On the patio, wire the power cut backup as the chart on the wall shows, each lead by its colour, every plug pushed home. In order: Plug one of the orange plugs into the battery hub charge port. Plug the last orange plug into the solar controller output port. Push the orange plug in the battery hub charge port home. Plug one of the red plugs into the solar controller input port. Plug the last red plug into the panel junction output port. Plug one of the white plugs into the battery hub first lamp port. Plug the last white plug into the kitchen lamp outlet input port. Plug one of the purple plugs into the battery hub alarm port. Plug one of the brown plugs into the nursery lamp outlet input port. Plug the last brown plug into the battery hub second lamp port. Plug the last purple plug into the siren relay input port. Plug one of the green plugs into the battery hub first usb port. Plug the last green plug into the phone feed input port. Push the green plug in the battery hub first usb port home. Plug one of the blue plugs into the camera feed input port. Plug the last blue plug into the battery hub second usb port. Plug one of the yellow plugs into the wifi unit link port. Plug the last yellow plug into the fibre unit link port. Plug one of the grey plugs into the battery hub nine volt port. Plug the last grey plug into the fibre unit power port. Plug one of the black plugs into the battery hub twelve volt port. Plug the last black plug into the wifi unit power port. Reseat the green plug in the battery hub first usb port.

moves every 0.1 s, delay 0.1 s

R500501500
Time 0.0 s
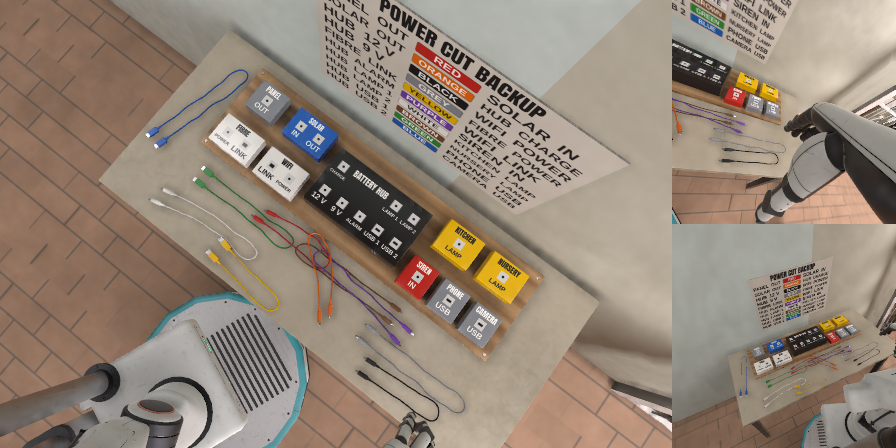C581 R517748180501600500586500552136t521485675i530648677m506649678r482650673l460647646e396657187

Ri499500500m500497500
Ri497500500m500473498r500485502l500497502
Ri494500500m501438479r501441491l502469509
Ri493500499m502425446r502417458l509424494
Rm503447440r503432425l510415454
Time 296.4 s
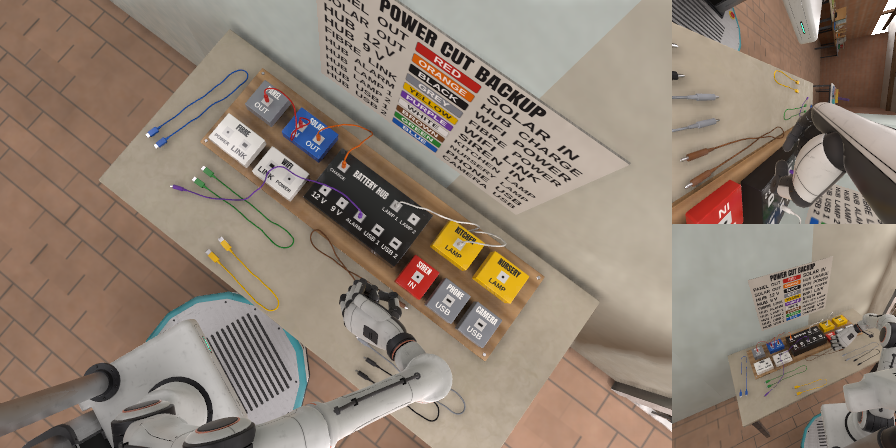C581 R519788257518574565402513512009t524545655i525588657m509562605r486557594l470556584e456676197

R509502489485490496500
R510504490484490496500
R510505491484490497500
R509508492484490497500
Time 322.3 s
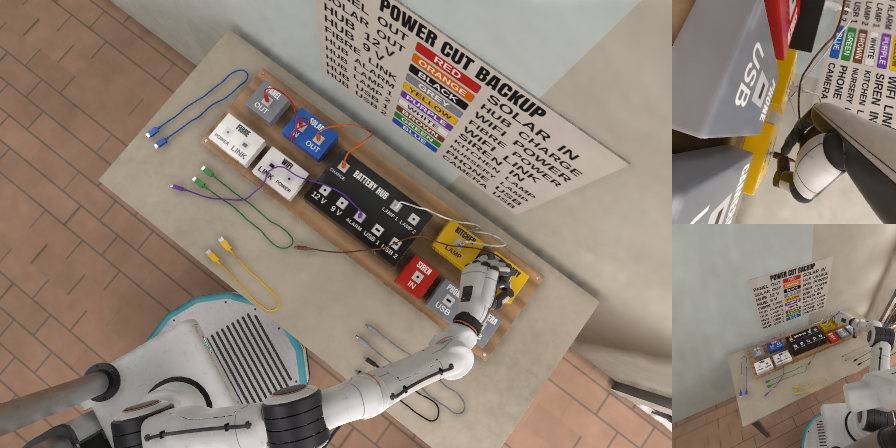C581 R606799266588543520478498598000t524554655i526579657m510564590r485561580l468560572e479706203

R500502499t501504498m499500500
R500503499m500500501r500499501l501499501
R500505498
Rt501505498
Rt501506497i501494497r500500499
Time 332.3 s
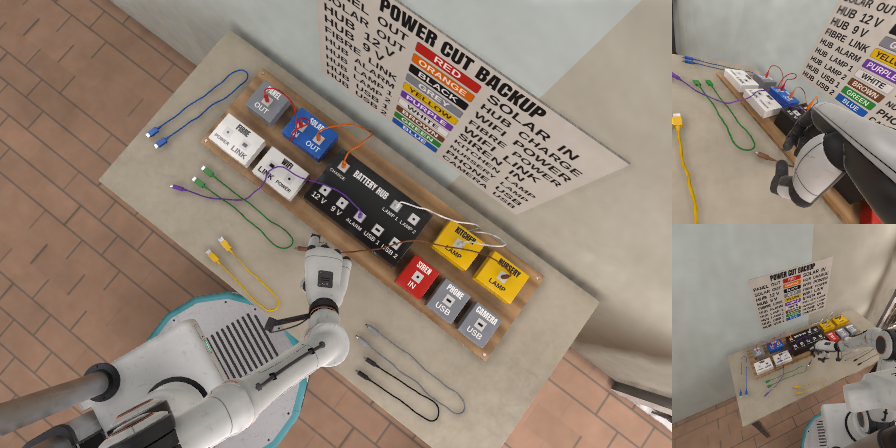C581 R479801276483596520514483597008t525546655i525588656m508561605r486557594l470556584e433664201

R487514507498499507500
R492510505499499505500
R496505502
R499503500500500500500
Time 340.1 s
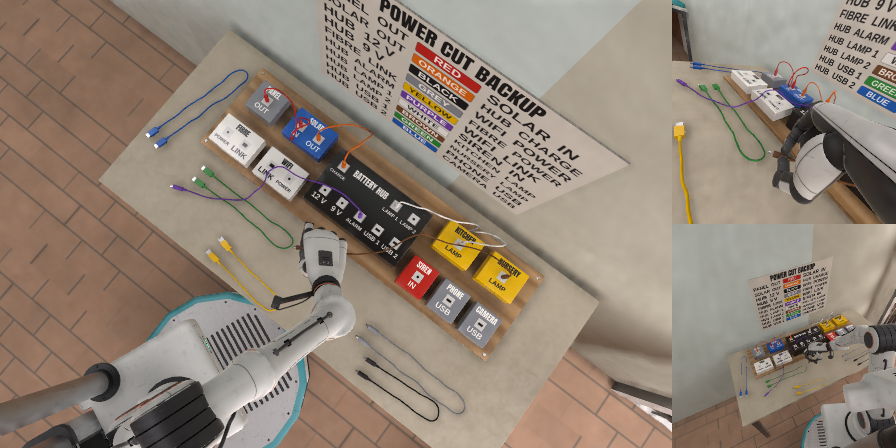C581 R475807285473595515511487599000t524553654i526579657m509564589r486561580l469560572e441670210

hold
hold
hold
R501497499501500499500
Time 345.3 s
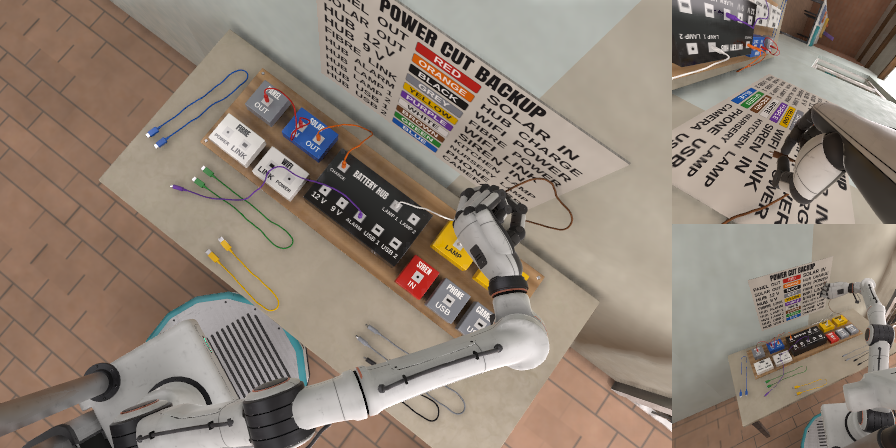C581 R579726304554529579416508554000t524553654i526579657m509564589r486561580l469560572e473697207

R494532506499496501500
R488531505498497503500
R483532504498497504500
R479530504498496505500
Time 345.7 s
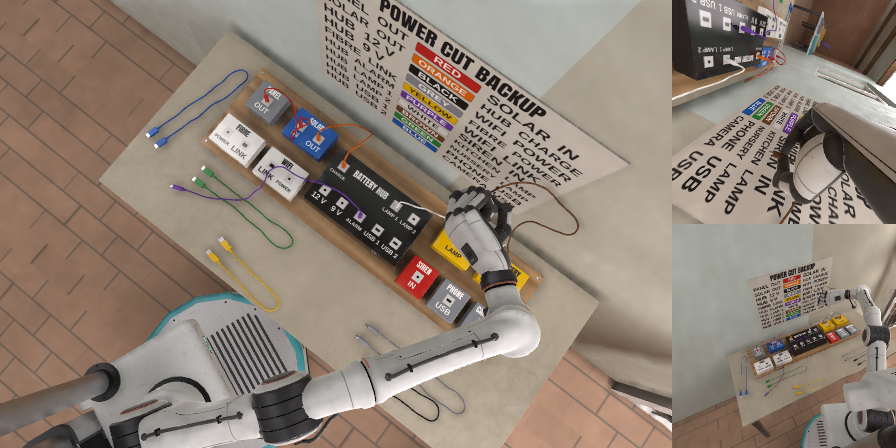C581 R575740307549532581413507549000t524553654i526579657m509564589r486561580l469560572e476703209

R478531504498496505500
R479530504498496505500
R480530503498496505500
R480529502498496505500t501509496i502493497
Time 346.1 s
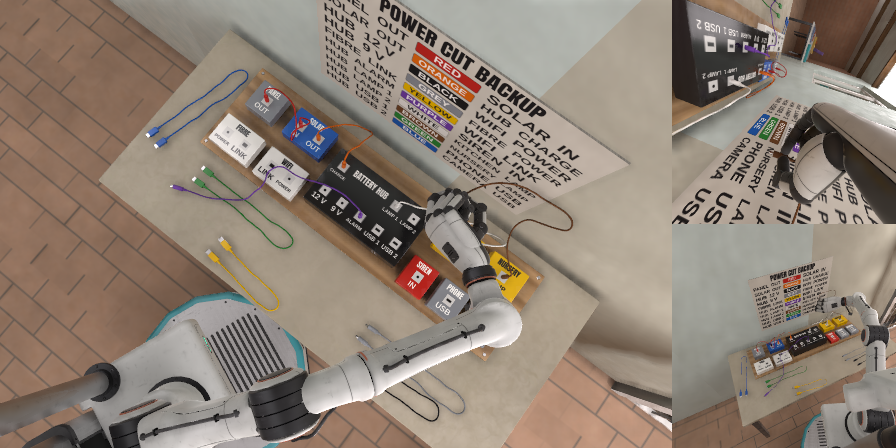C581 R566753309542537583410502544000t524553654i526579657m509564589r486561580l469560572e474702210

R479529501498496504500
R477529497498497503500
R476529492499498502500t500506497i500495498
R478529489t500505497
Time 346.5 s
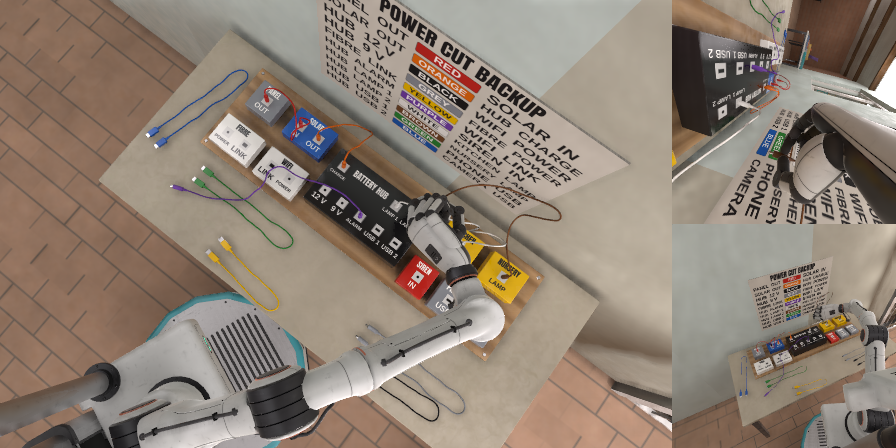C581 R557766309536541584409498541000t525553654i527579657m509564589r486561580l469560572e474701211

R481529488t500506497
R484527491t501507496i501494497
R488525494t501506497
R493519497t501505497i501495498
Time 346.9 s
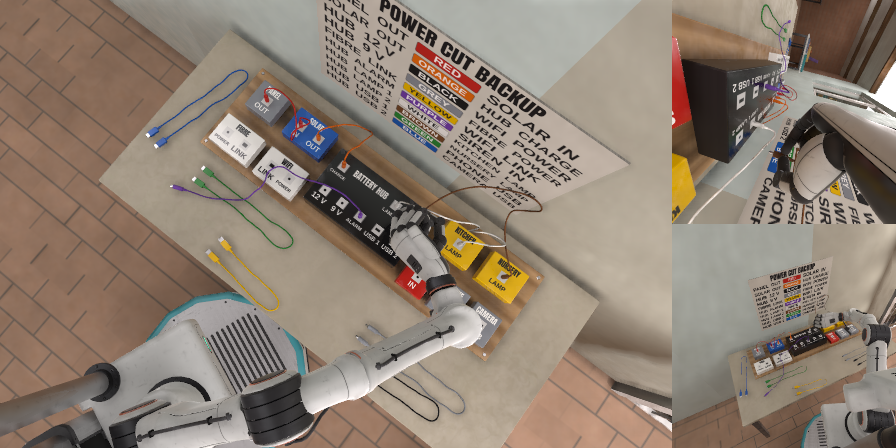C581 R549777305536541584408498540000t524553654i526579657m509564589r486561580l469560572e472698210

R497513499t500504498i500497499m500500501
R499507500m500499502r500500501l500499501
Ri501496498
Rl501499502
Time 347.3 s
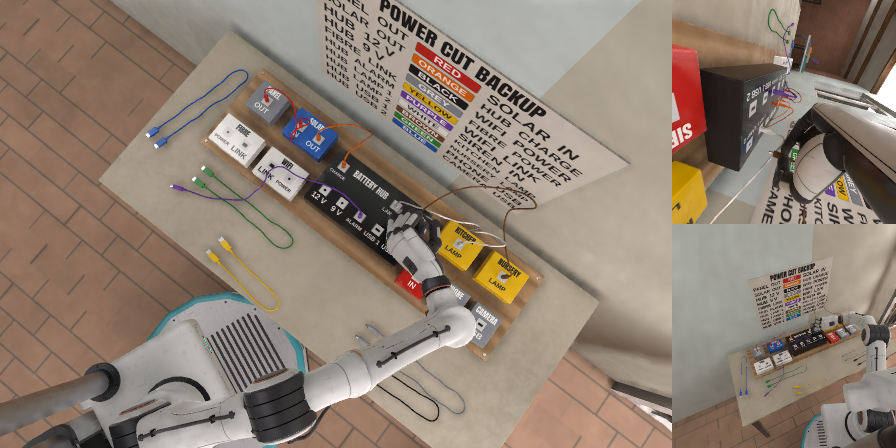C581 R548782304535541584408497540000t524553654i526579658m509564590r486561580l469559573e473699210

hold
hold
hold
R499502499
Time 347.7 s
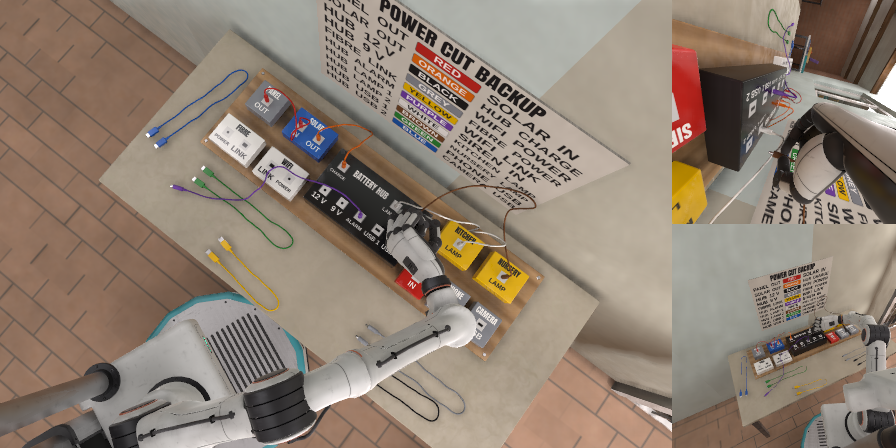C581 R548782304535541584408497540000t524553654i526579658m509563590r486561581l469558574e473699210

R498504499
R498507500
R498510500
R498513500501500499500
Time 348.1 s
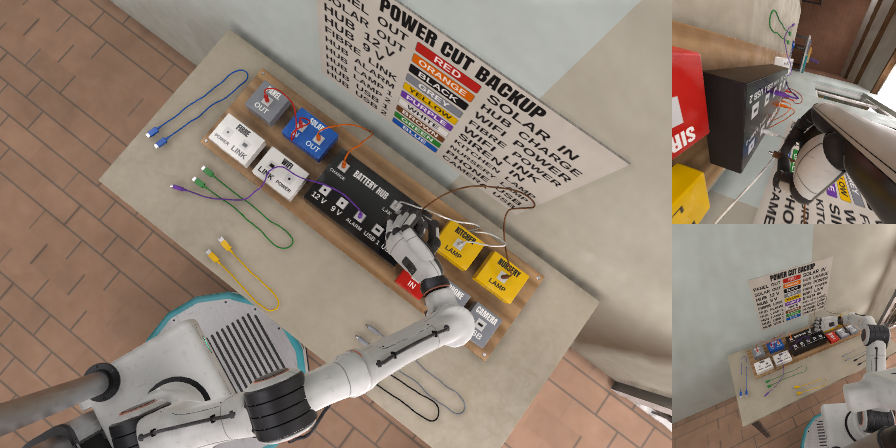C581 R548784304535541584408497540000t524553654i526579658m509563590r486561581l469558574e473700210

R498515500
R499514500
R499512500500500499500
R499508499
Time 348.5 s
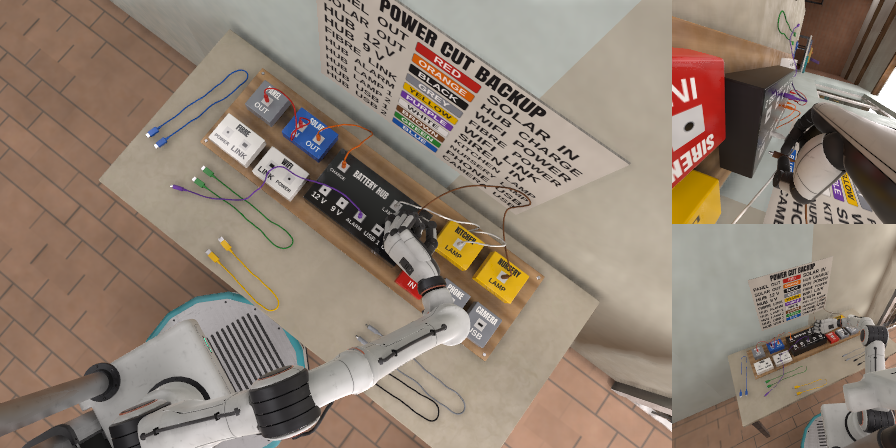C581 R547789304536540584408498540000t524553654i526579658m509563590r486561581l469558574e475702211

R498505499
R499502499
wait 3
R500502499
R500503499
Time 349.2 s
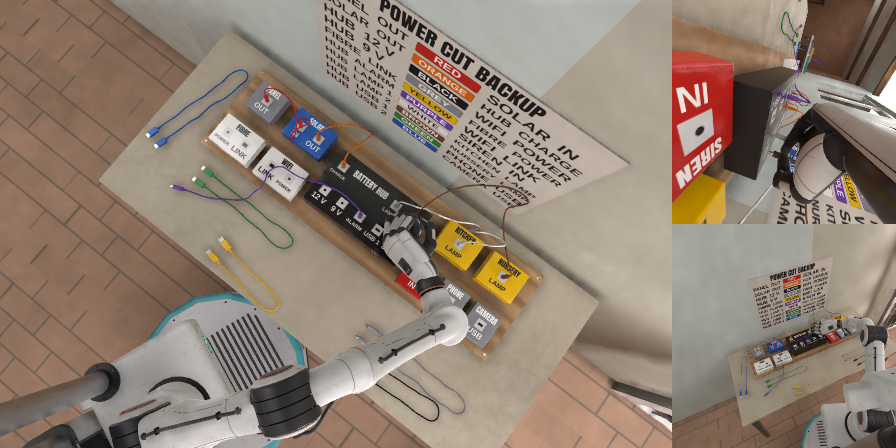C581 R547791304536540584408498540000t524553654i526579658m509563590r486561581l469558574e475703211

hold
R500502500
hold
R500502499
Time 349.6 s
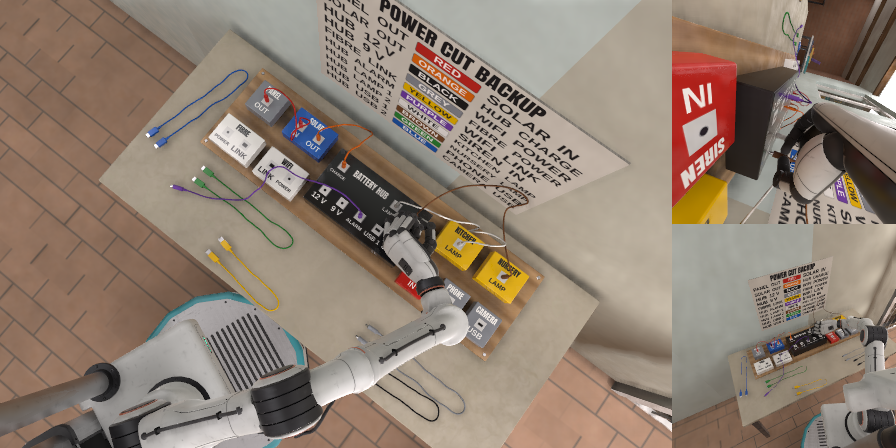C581 R547792304536540584408498540000t524553654i526579658m509563590r486561581l469558574e475704211

hold
R499502499
R499502500
R499502500
R499502500
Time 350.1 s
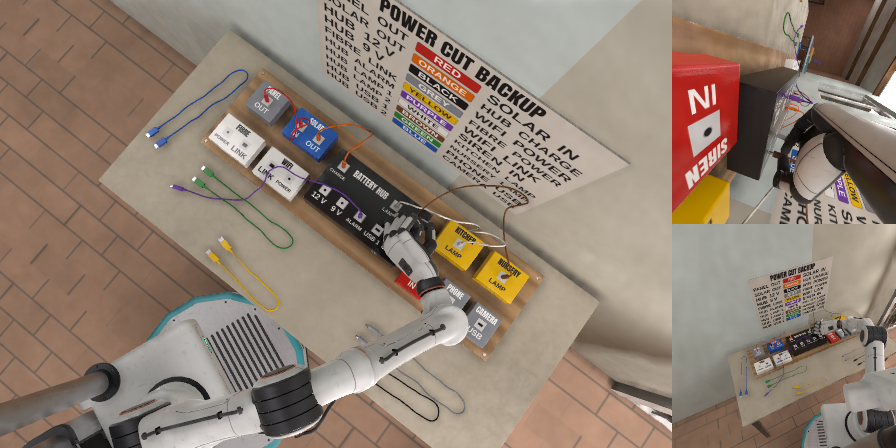C581 R547792304536540584408498540000t524553654i526579658m509563590r486561581l469558574e475704211

hold
hold
R499503499
Rt502504499m500500501
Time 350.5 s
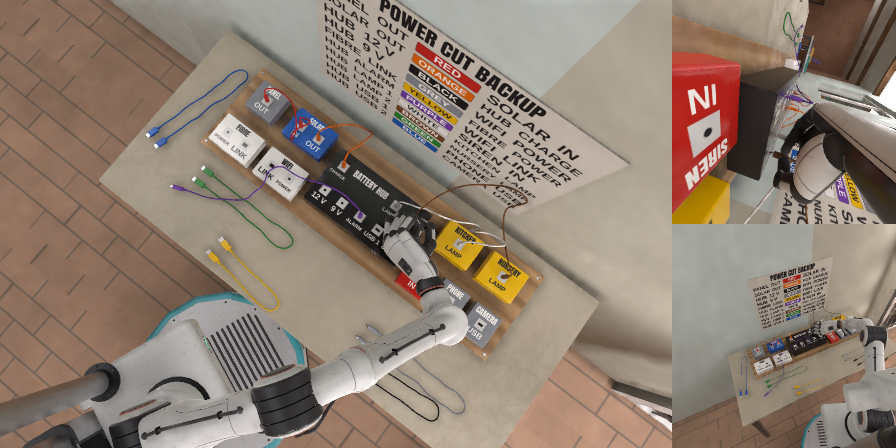C581 R547792304536540584408499540000t523553654i526579657m509563590r486561581l469558574e475704211

R500503499t503505498i501495497m500501500l500500499
R500500500t503506497i501494496r500500499l500501499
Rt502506497i501494497m500500499
Rm500500499r499501499
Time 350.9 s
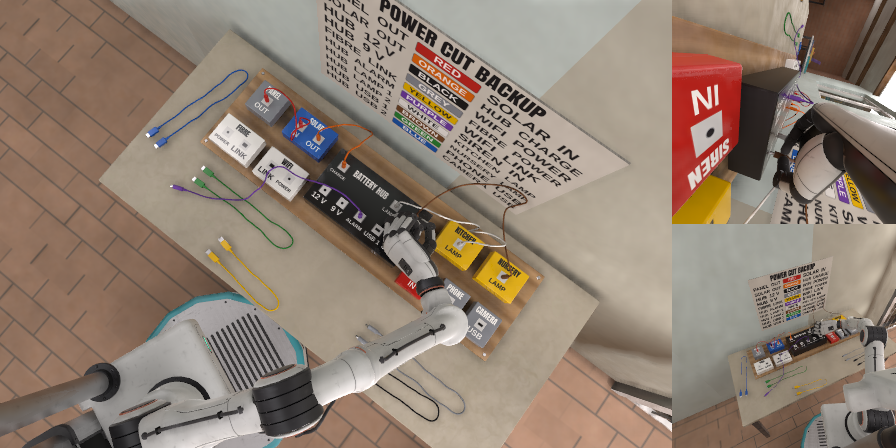C581 R547793304536540584408498540000t525553654i526579657m509564591r486561581l469559573e476704211

hold
hold
hold
Rt500504498i500497498r500500499
R500499500r500499500
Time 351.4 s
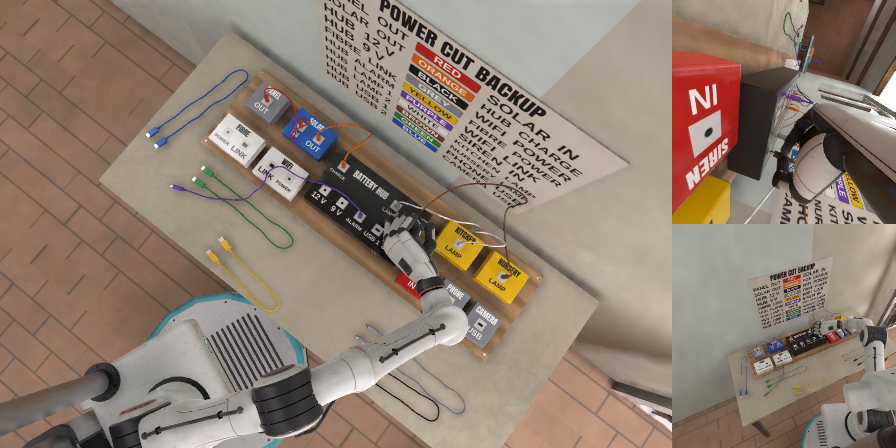C581 R547793304536540584408498540000t525553654i526579657m509564590r485561580l469559573e475704211

Rm500500501l501499501
R500500501r500500501
R501501501
R501501501
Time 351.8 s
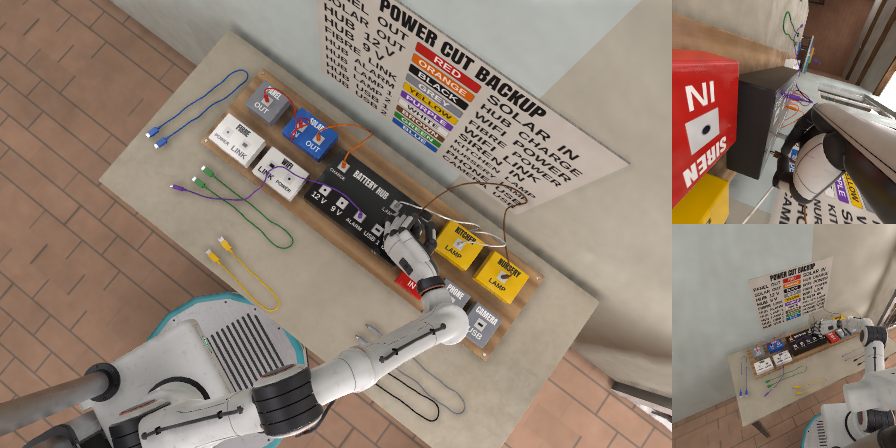C581 R548792305536540584408498540000t525553654i526579657m509564590r485561581l469559573e475704211

hold
hold
R499501500
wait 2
R499501500
R499502501
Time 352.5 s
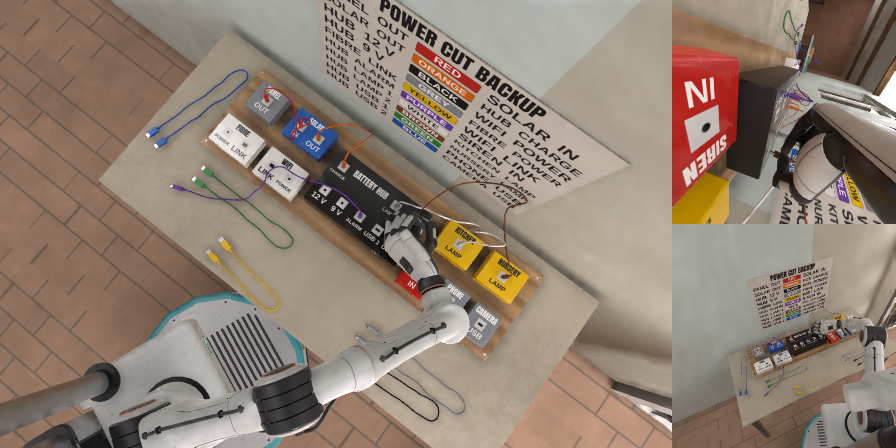C581 R548792305536540584408498540000t525553654i526579657m509564590r486561581l469559574e476704212

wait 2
R499501499
R499502499
hold
R500502499
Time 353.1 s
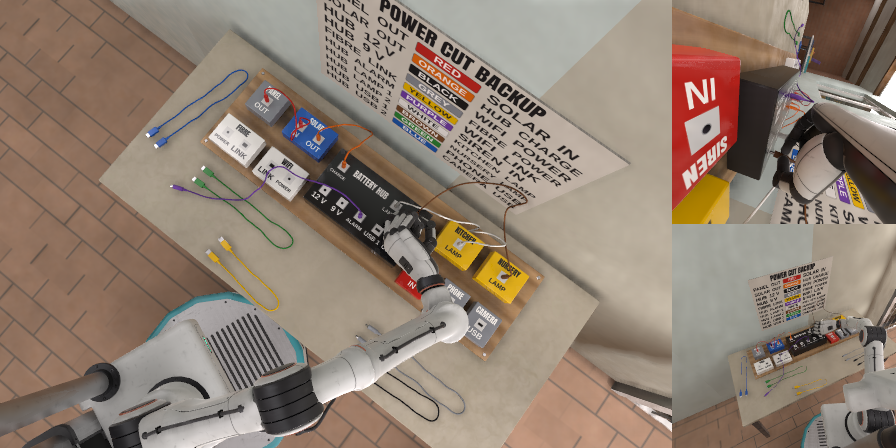C581 R548793305536540584408499540000t525553654i526579657m509564590r486561581l469559574e476705212

R499503499
hold
Rt501503499m500499501
R500502500
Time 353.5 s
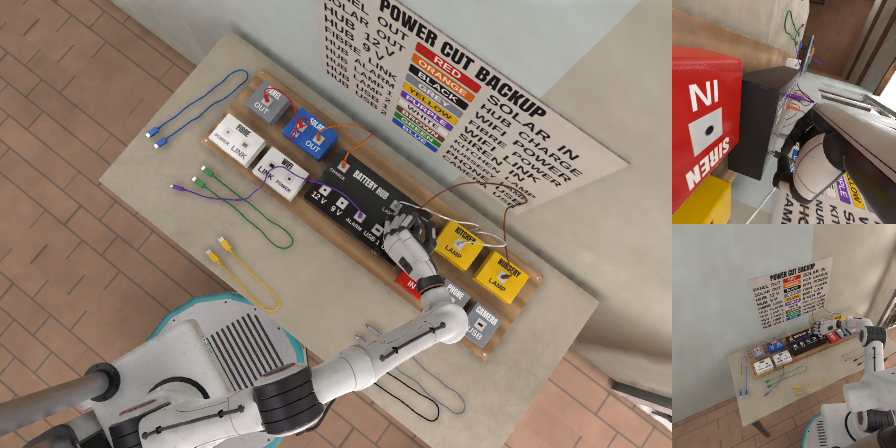C581 R547793305536540584408499540000t524554654i526579657m509564590r486561581l469559574e476705212

hold
Ri501495498
R499502500t501504498m500501499r500500499
Rt501505498i501494498l500501499
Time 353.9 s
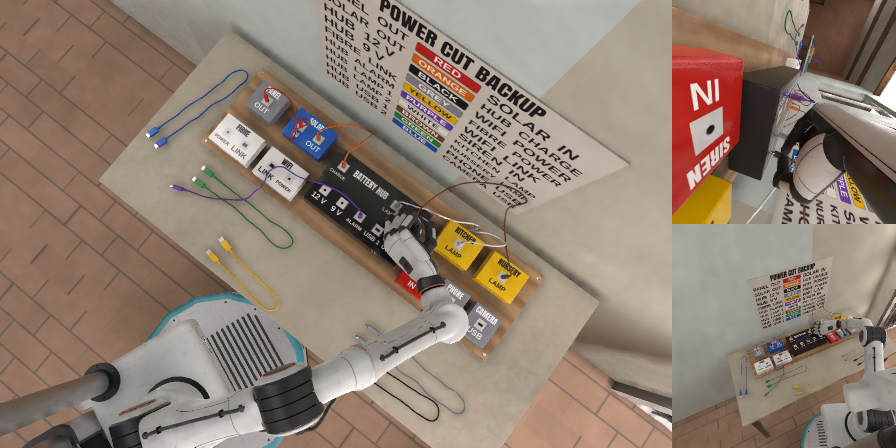C581 R548793305536540584408499540000t524553654i526579657m509563591r486561581l469559574e476705212

Rt501506497i501493497m500501499
Rt501507497i501492496m500500499r500501499
Rt502508497r500501499
hold
hold
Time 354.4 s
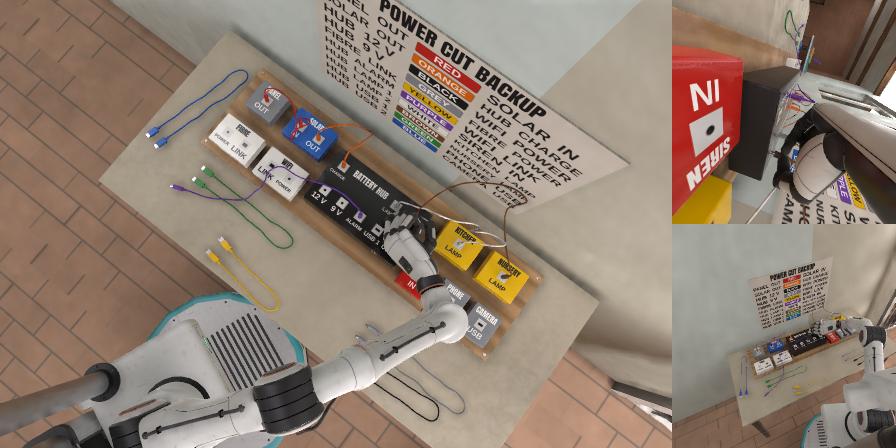C581 R548793305536540584408499540000t524554654i526579657m509564590r486561580l468559573e476705212

R499503499
hold
R499503498
R499503498
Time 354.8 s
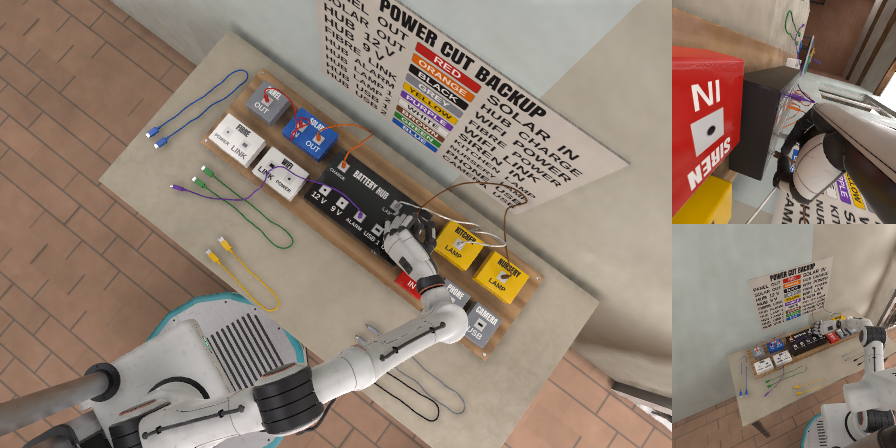C581 R548793305536540584408499540000t524554654i526579657m509564589r486561580l468560572e476705212

R499503498
R499503498
R499503498
hold
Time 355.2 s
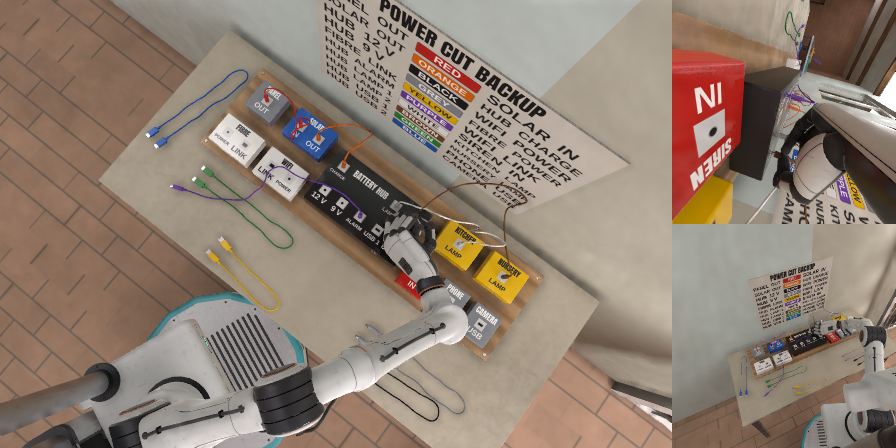C581 R547794305536540584408499540000t524554654i526579657m509564589r486561580l468560572e476705212

hold
R499503499
hold
hold
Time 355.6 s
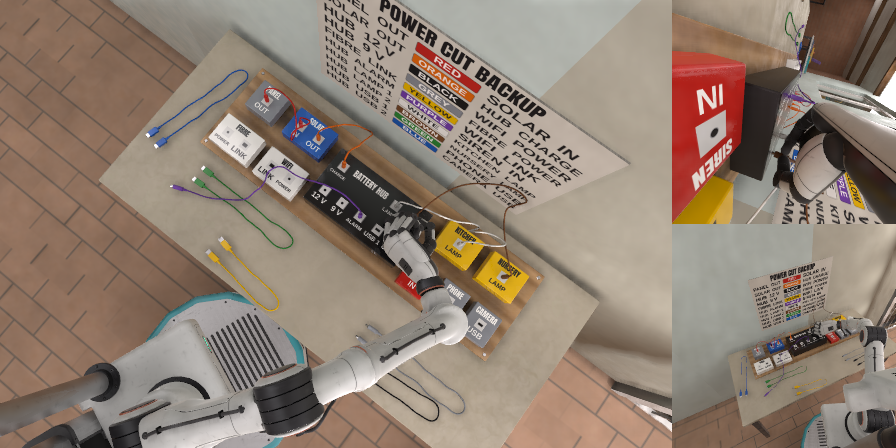C581 R547794304536540584408499540000t524554654i526579657m509564589r486561580l468560572e476705211

hold
R499503499t501510495i502489494
R499504499i503488493
R499504498t502511494i503487493
R498504498
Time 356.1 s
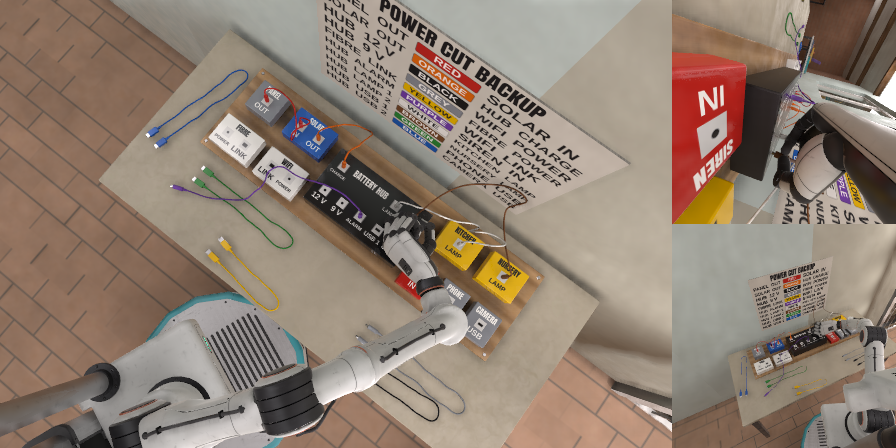C581 R547794304536540584408499540000t524554654i526579657m509564589r486561580l468560572e476705211

hold
hold
R500504499
hold
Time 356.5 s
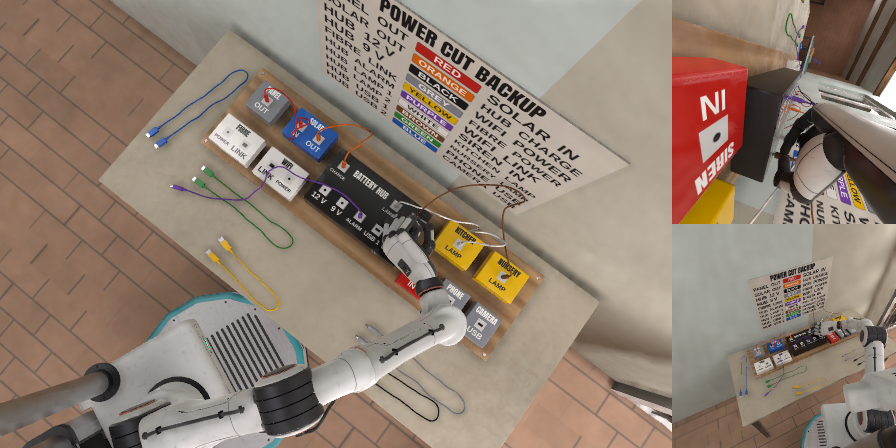C581 R547794304536540584408498540000t523555654i527579657m509564589r486561580l468560572e476705211

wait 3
R500504499t504513494i502485491
R500505499
R500506499
R501506499
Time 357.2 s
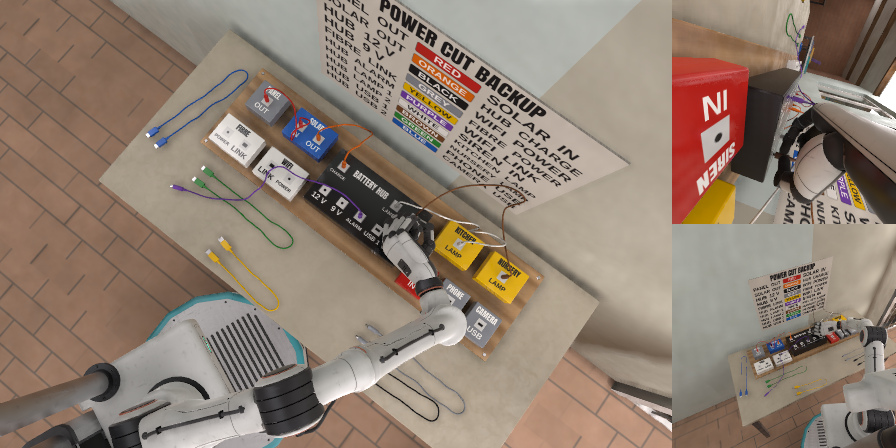C581 R547795304536540584408498540000t523555654i529579657m509564589r486561580l468560572e476705211

Ri500484491
R500505499
R500505500
R500505500
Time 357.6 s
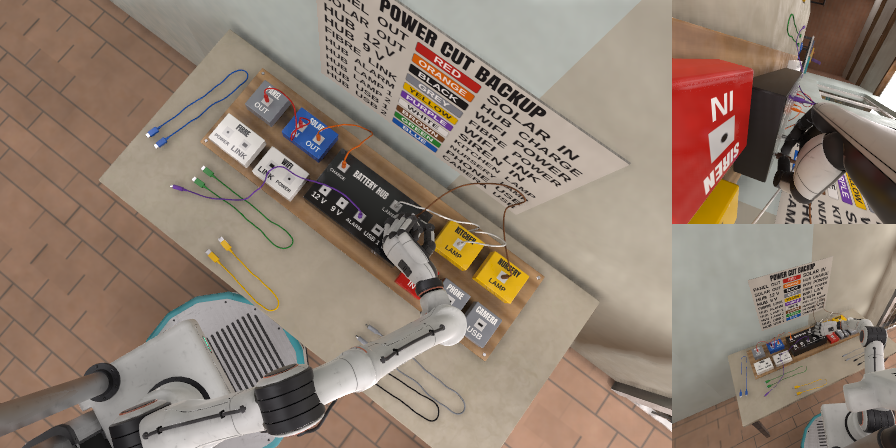C581 R547795304536540584408498540000t523554654i526579658m509564589r486561580l468560572e476706211

hold
R499506500
R499507500
hold
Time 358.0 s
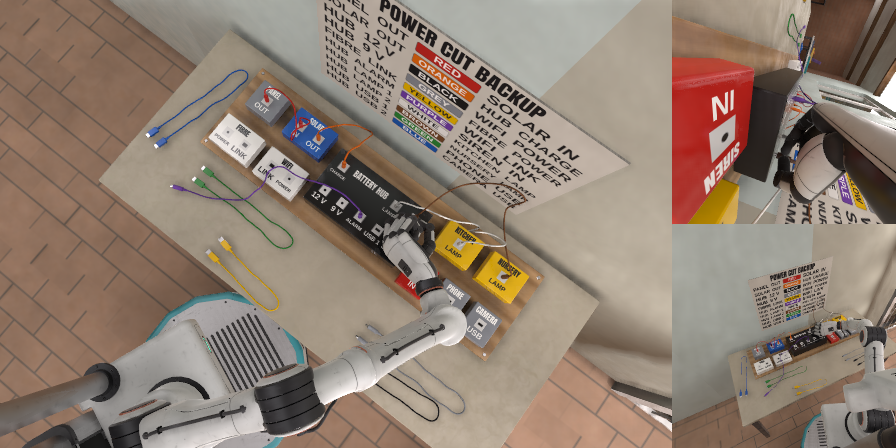C581 R547796304536540584408499540000t523554654i526578657m509564589r486561580l468560572e476706211

hold
R500505500t505514493i503485491
hold
hold
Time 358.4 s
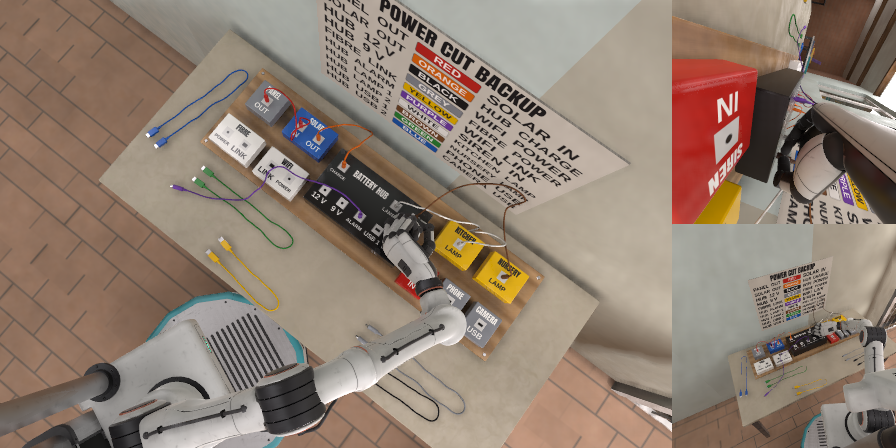C581 R547796304536540584408499540000t524554654i526578657m509564589r486561580l468560572e477706211

R500501500i503486492
Rt502507497i501493496
Rt499500500i500500501
Rt500499500i500501500
R500501500t500498500i500502500
Rt500497500i499503500
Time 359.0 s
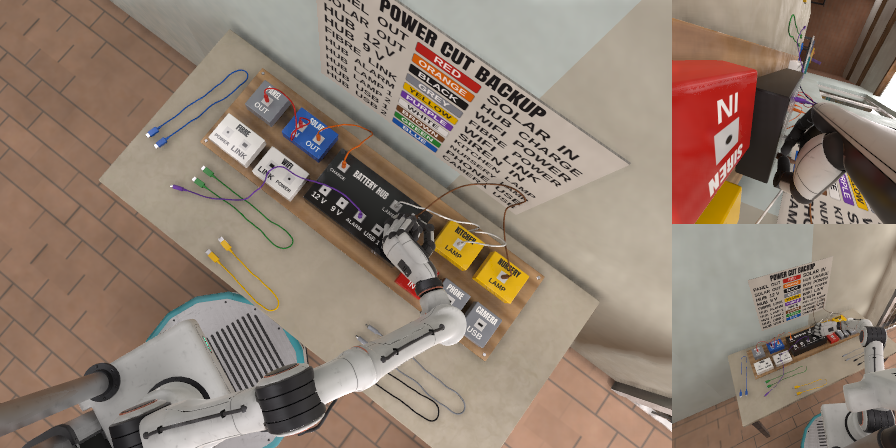C581 R547796304536540584408498540000t524553654i526579658m509564589r486561580l468560572e477706211

Rt500496500i499504500
Rt500493500i499508499m500499506r500500504l500500503
Rt500495500i499506499m500499508r500497508l501497507
Rt501497500m500500508r500498505l502495506
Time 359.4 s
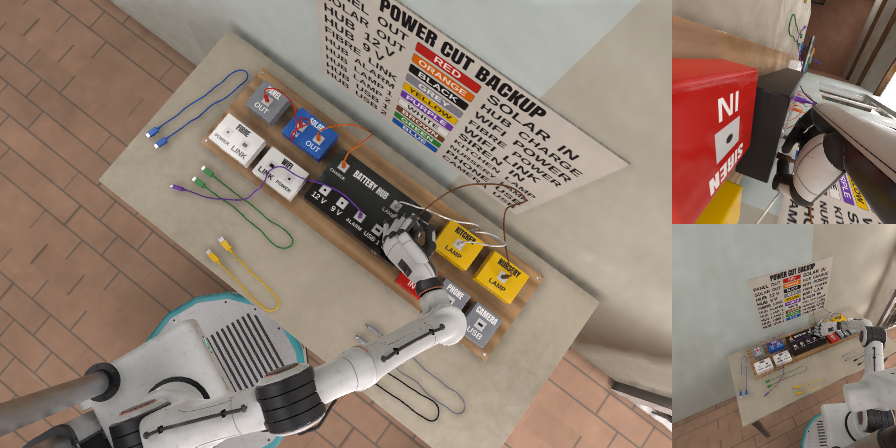C581 R547796304536540584408498540004t524548654i525584657m509563591r486561581l468559573e477706211

Rm500500508r500496506l501498506
Rm500500503r500498506l500501504
R499500499m500500503r500499506l500501504
R499499497i500499500m500500503r500500503
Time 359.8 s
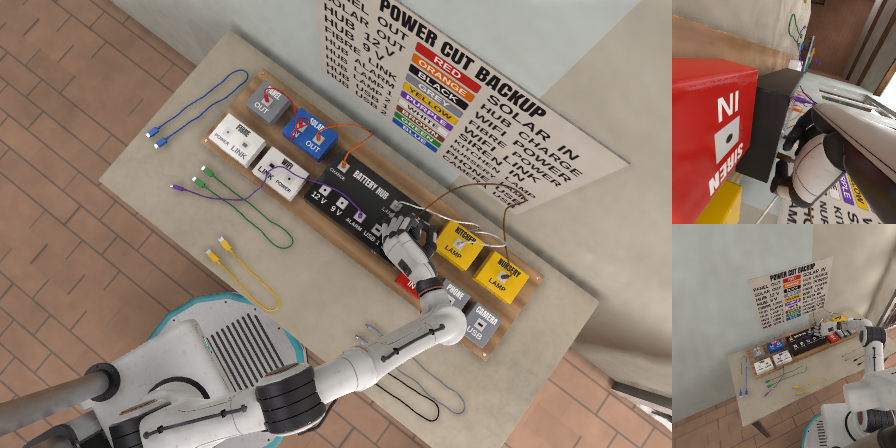C581 R547796304536540584408498540009t524545654i525588657m509562601r486557590l469556582e477706211

R498497496m500499504r500500502
R497497494m500500503l501499501
R497498492
R497498490
